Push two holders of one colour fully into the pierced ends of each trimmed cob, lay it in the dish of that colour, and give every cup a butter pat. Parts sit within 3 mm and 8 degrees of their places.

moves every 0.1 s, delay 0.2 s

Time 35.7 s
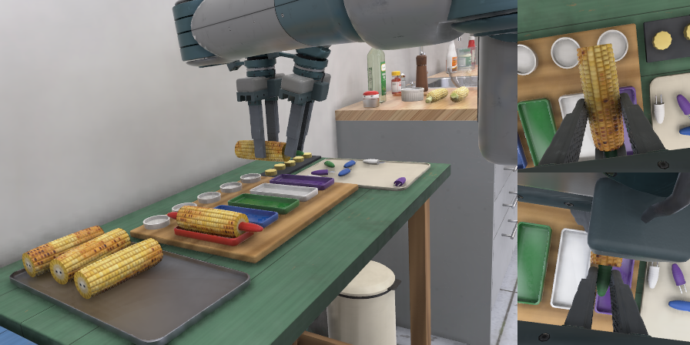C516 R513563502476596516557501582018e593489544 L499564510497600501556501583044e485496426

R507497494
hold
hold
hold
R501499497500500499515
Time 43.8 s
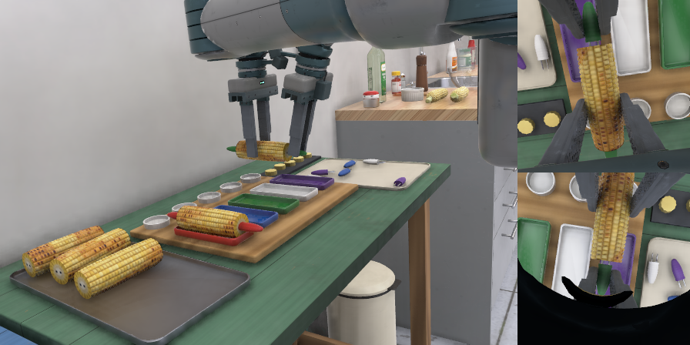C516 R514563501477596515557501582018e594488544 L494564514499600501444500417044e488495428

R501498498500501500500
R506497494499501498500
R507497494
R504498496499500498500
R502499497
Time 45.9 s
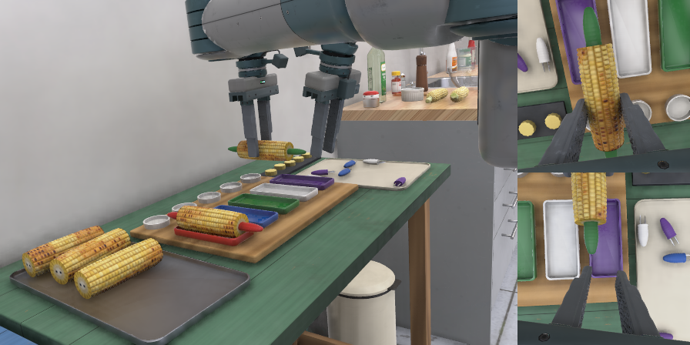C516 R531563497482596519576501565035e599489545 L495564514501600500444500417044e489495428

R529509536500559499500 L490510440500500499500e446514454
R528508538500560500500 L490513427e442516444
R528508538501561500500 L491514421e447511443
R529509538501562500500 L495513431
R528509537501563499500e525505501 L497510448
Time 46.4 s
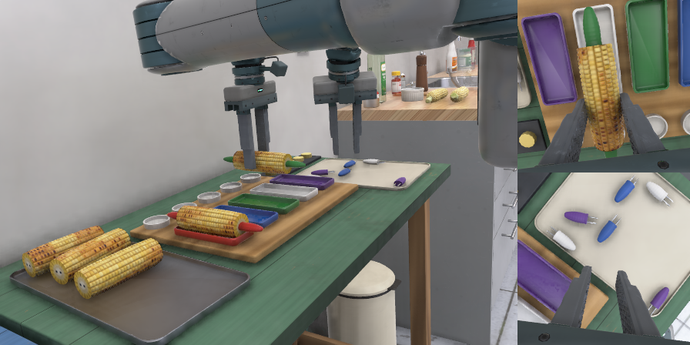C516 R545567512504597525598501483034e608492546 L492568495500600501444501417044e471498412

R527509537501563500500e525504499 L498507470
R527510538501563500500e528503499 L499507486
R526510537501562500500 L500507495
R525510535500562500500 L501505498
R523509533500561500500
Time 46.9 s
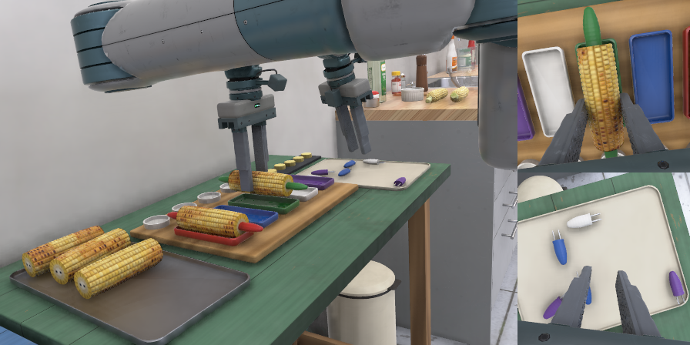C516 R556571528523597511542501409034e620495547 L491573475501600500444501417044e459501396

R521509532501559500500 L501500498
R517507527501548500500
R512504520501534500500
R507501510501519500500e505498499 L500498499
R502500504
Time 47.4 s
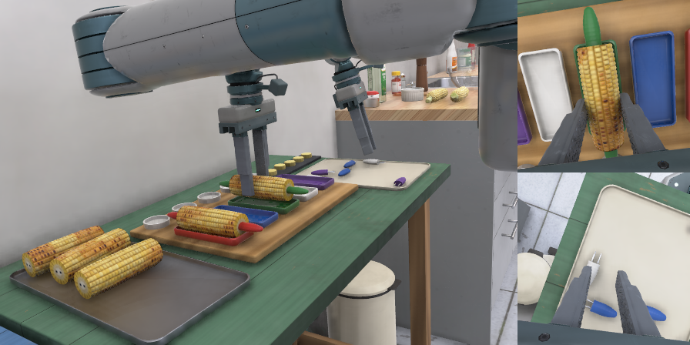C516 R564576543524597490461500408034e633498546 L492574475501600500444500417044e459502396

hold
hold
R501499498500500500500
hold
hold
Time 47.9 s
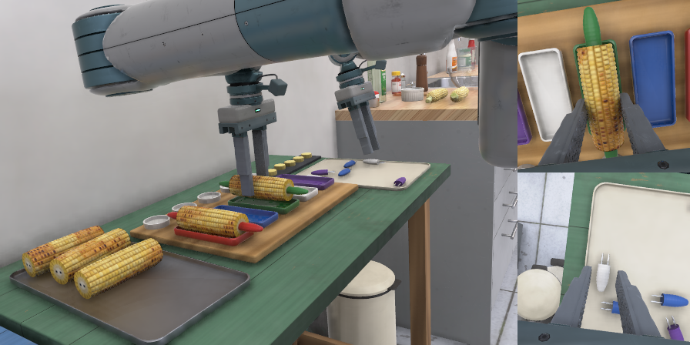C516 R565577547521597485441501420034e635497546 L491574475501600500444500417044e459502396

L501501499
R500498499 L501504499
L501507499
L501508499
L501507498
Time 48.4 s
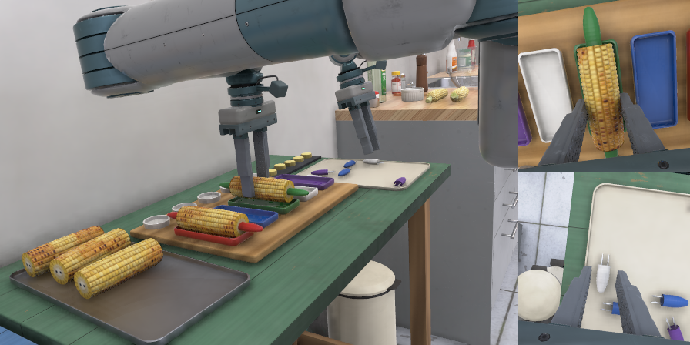C516 R566577547521597485440501420034e635497546 L492576475501600500444500417044e459502396

L501505498500500500514
L501501498500500500513
hold
L500499499
L500498499
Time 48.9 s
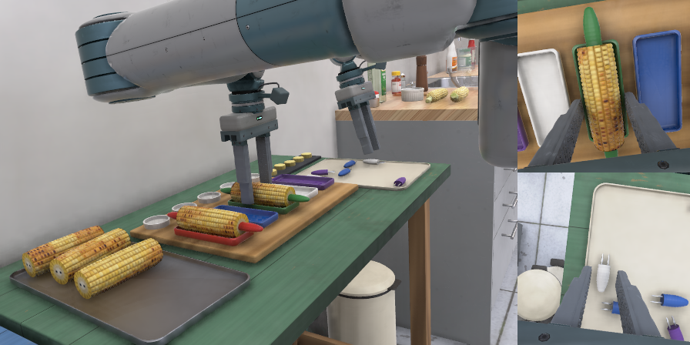C516 R566577547521597485440501420034e635497546 L492578475501600500444500417057e460504397

L500493499
L501485499
L499473497501499500500
L496466493501496500500
L485469482500489500500
L474478468500480500503
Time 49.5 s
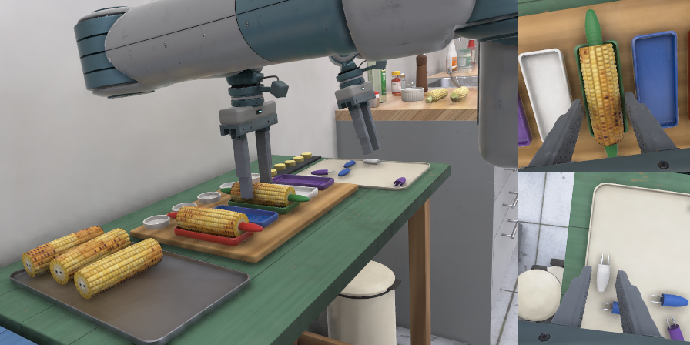C516 R566577547521597485441501420034e635497546 L492574475501600500444501417057e459502397

L461490454500470500500
L453497444500464500495
L450501439500460499500
L449501437499459499500
L449503436499459500500
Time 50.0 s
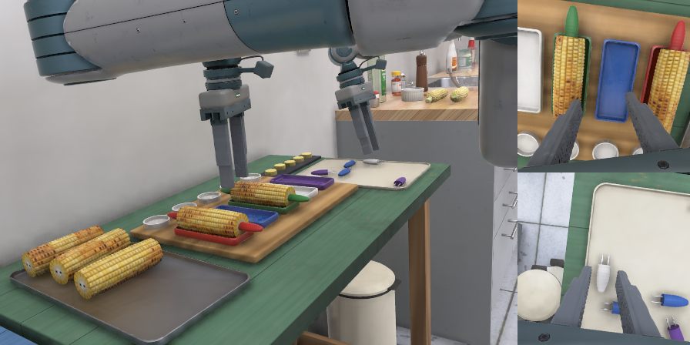C516 R566577547521597485441500420034e635497546 L480566461500600501473501404058e451497380

L448505435499459500500
L448508435499459500500
L448509437500459500500
L449509440500460500500
L450508445499462500500
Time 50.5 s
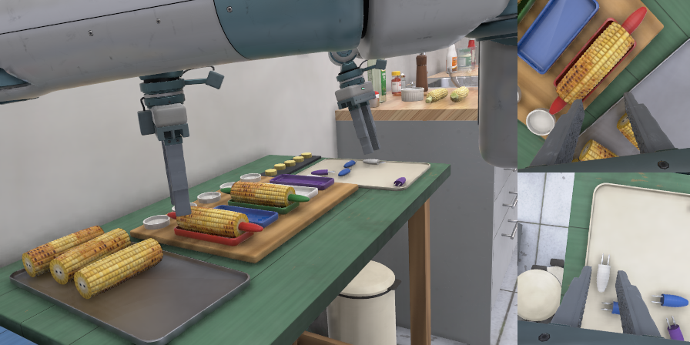C516 R566577547521597485440500420034e635497546 L459568432500600501535501406055e444499348

L459506457499470500500
L471504470499479500500e502500473
L485502484e501498487
L494500492500496501500
hold
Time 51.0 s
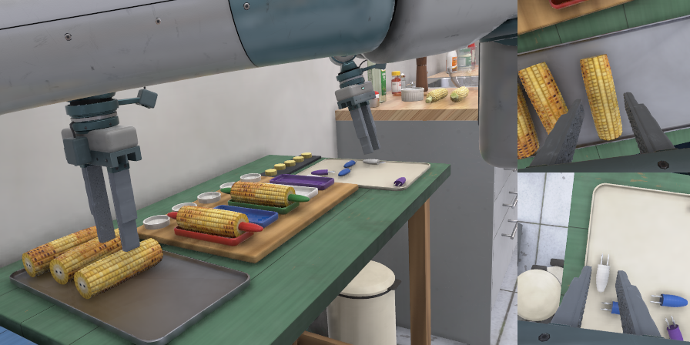C516 R566576547521597485440501420034e635497546 L441571411500600501575500434055e445501325

hold
L501499499500500500500
R500500498 L500501499
R500507498 L500509499
R499514499500500500490 L500518499
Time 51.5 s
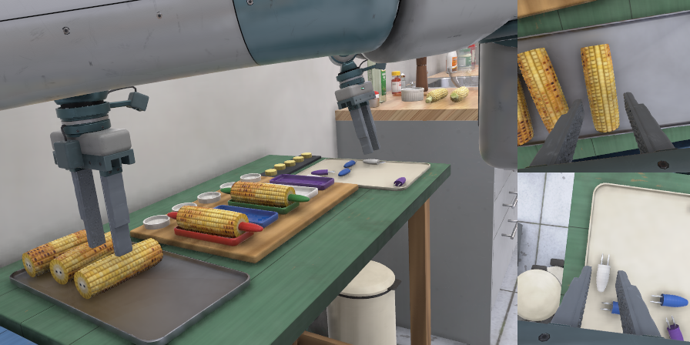C516 R566576547521597485441501420034e635497546 L439571408500600501579501439055e445500323

R499517499 L500525499
R499516500 L500525500
R500511500 L500519500
R501507499 L500512499
L501505499
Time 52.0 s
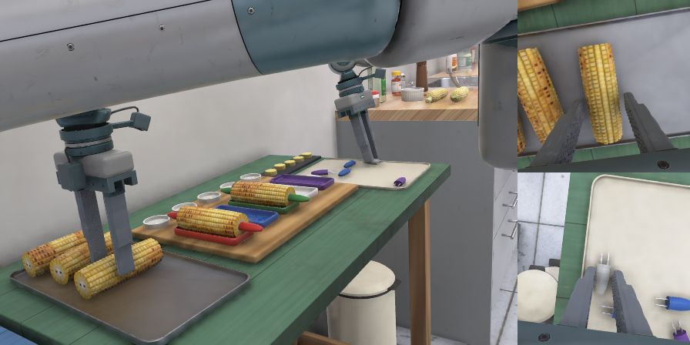C516 R565583547521596485440500420024e634499546 L439580409500600500579500439055e445504324

R500501499501500500476 L501502499500500500460
L501500499500500500460
R500499499 L500499499500500500460
L500499499500500500490
L500499499500500500490
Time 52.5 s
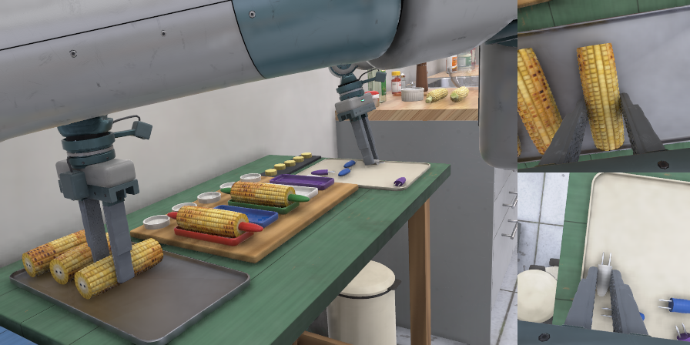C516 R565584547522597485440501420018e634500546 L439582409500600501579500439044e445505324

L500499499500500500490
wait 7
L501500500
hold
hold
R499491498500498500500 L501492501500501500500
R497482495500494500500 L503484505500503500500
R490469486500482500500 L509470518500510500500
R482460475500469500500 L517462533500517500500
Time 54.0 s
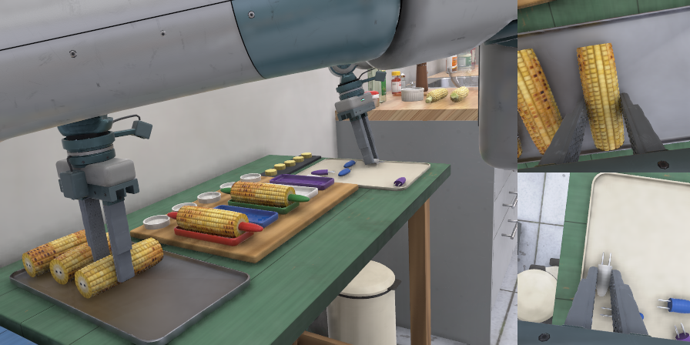C516 R565583547522597486441501419018e634500546 L439581409500600500579500438044e445505324

R472454464500453500500e464483506 L525458548500525500500
R465455457500443499500e455483506 L531461558500531500500
R461464454500437499500e446483504 L535472564501534500500
R459475452500436499500 L536484566501535500500
R458487452499436499500 L536494566501535500500
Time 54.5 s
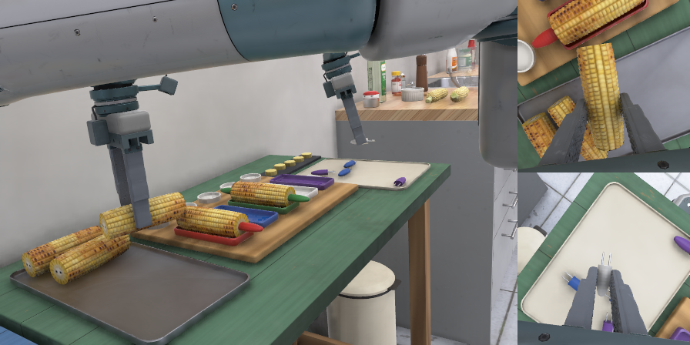C516 R555566534526597501498502400018e625494547 L447566427500600500555500416044e443499340

R457494452499436500500 L535496566501536500500
R456497450499436500500e444496494 L535498566501536500500e521496569
R455498448499436500500e445495492 L536499566501535500500e526497571
R454498447500435500500e446496490 L536498566501535501500
R453500447500435500500e449498488 L536497566501535501500
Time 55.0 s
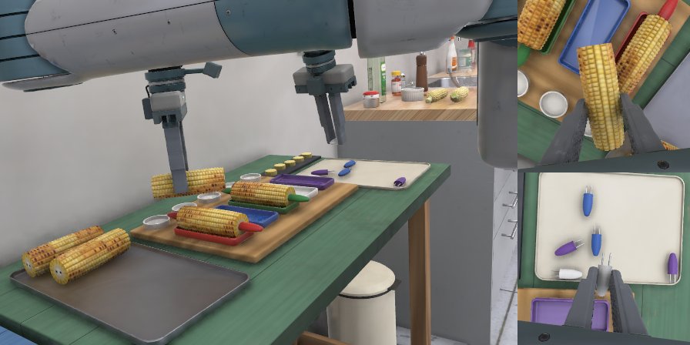C516 R538561513514596522582501443018e601491545 L461564457501600500504500400044e447496370

R453499448499435500500e454499487 L535497564501534501500
R452498450499436500500e462499489 L533499560501532500500
R449498454499437501500e465499487 L525499548501526500500
R448500459499441501500 L517499533501518500500
R457499468500454501500 L507498517502510501500
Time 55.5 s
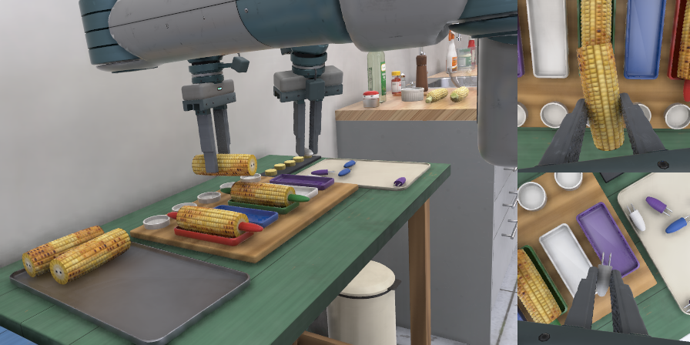C516 R518561490490597524593500537018e579488539 L474564486501600499454499411044e461495400

R470500477500469501500
R484499487500483501500 L500499500501501500500
R492499493500491500500
hold
hold
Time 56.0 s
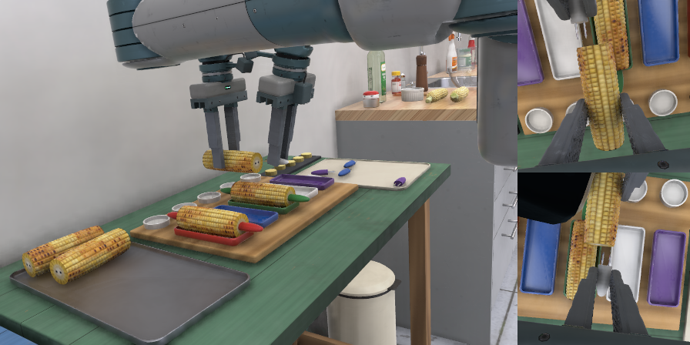C516 R504561479479597515560501580018e569488535 L477564493500600500443500418044e467495408

hold
hold
L500498498
hold
L500498498
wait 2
R497498498 L500498498
R493497497
R492498498
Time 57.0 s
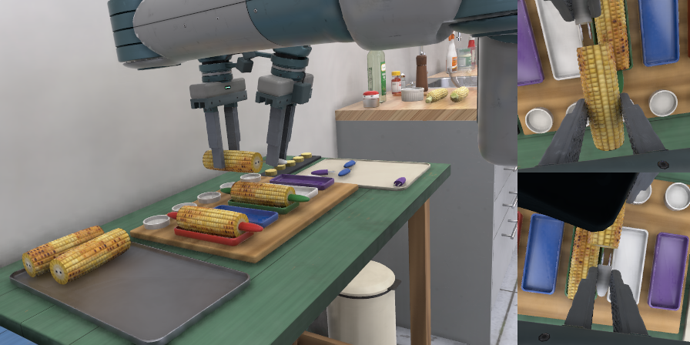C516 R503561479478597514558501582018e568488535 L477564493501600500443500418044e467495409

R493499499
R496502501
R497503501
R497504501500500501500
R496503502
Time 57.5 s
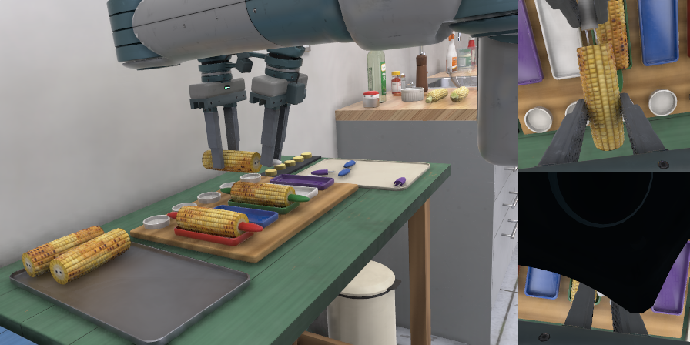C516 R500561479479597514557501582018e567488534 L477564493500600500443500418044e467495408

R493501505501500502500
R488499508502500502500
R486499509503500503500
R488499508503501503500
R491499506
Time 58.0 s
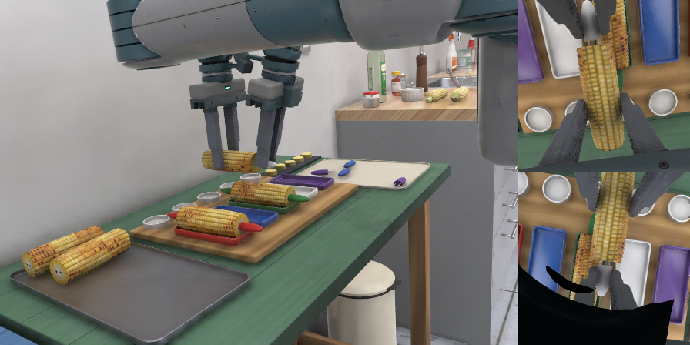C516 R497562481477596515557501582018e567489534 L476564493499600501444500417044e467495408

hold
R501497499500501500500
R506497494498500498500
R507497494 L505498496
R505498495499500499500
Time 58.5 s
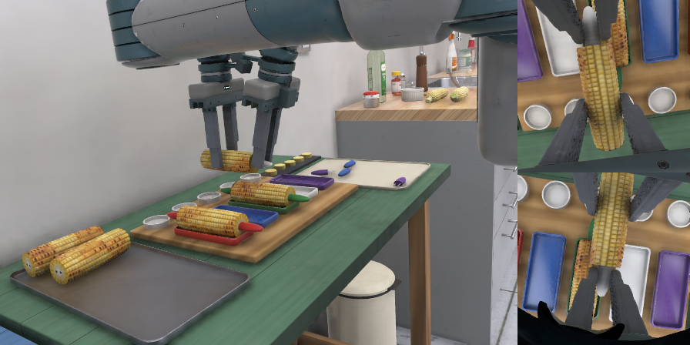C516 R496562481476596515557501582018e566490534 L476564494499600501444500417044e467494408

hold
hold
hold
R501499497500500499515
hold
hold
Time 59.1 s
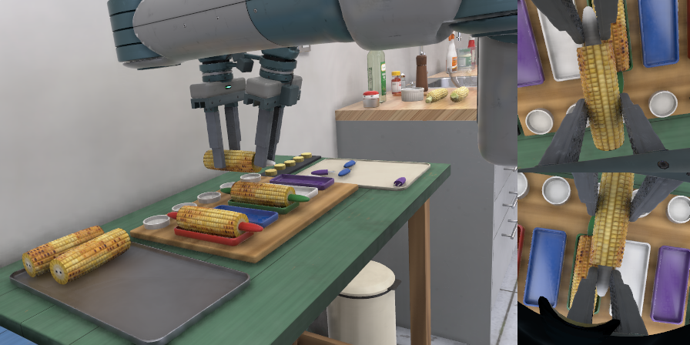C516 R497562481477596514558501582018e567489534 L477564493501600500443500418044e467495408

hold
R504499497
R509499493
R517501489
R525504487
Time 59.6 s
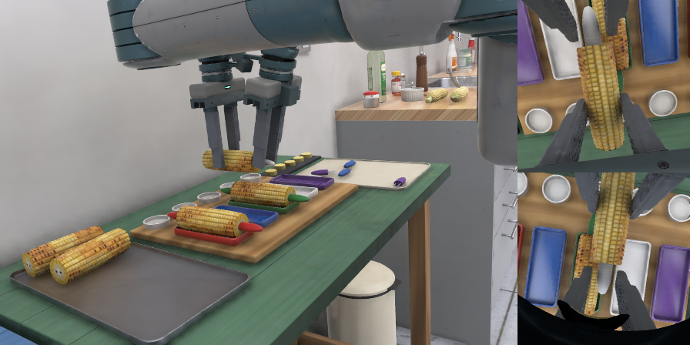C516 R497562480478597514558501582033e566489534 L477564493501600500443500418044e467495408

R531508497 L501498498500496500500
R534512516e536507516 L501498498500489500500
R532515537500500500504e551508520 L502498498500477500500
R530516553e564508522 L503498498500462500500
R528515561500500500497 L503498498500449500500
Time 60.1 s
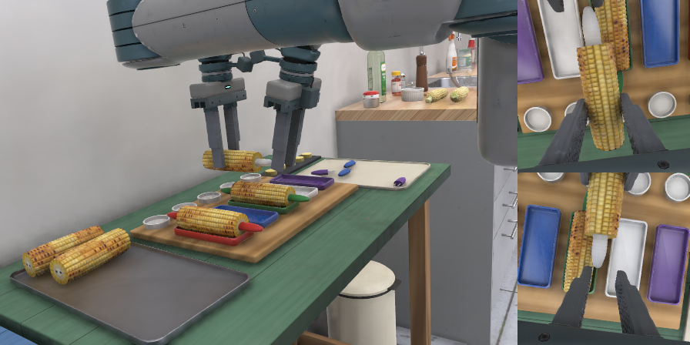C516 R508564479478596515558501582033e572491536 L477563493501600500447500415044e467495408

R528517565 L504499497500442500500
R527517565 L504499496500439500500
R527516563 L504498496500438500500
R524514554 L503499496500438499500
R518510540 L503499496500439499500
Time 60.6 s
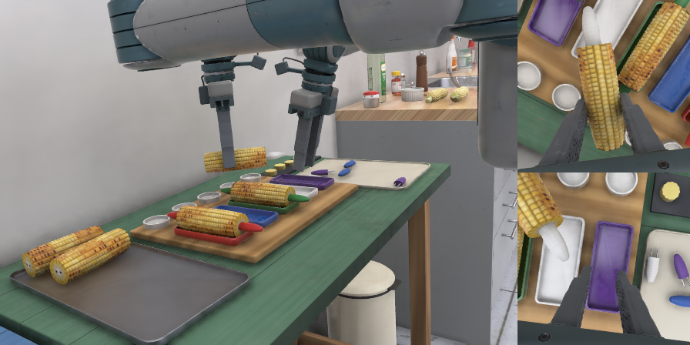C516 R519572506478597514557501582034e601495546 L478564493500600500517500402044e467495408

R510506524 L503499496500448500500
R504502510 L502498497500461500500
L502498497501476500500
L501498498501488500500
hold
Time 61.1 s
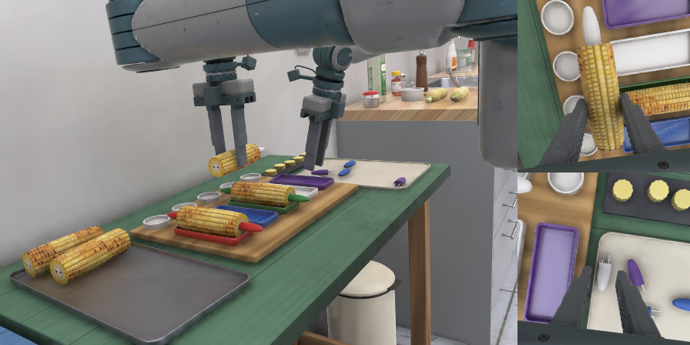C516 R525577523478596514557501582034e616497547 L480564492500600500585500447044e467496408

hold
R501499499 L501498499500499500500
hold
hold
hold
